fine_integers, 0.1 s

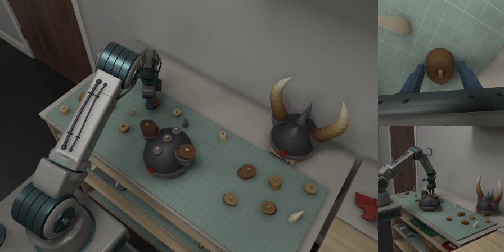R 636 188 37, 0 0 -100, 85 53 0, 60. Base. Camera 9 -441 1042, 49 34 -80, 59 -80 2
63560,18814,3717,-15286,-27438,8,5996,0,0,0

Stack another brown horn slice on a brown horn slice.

63540,18836,3026,-15304,-27472,-114,5705,-11,-1,-3
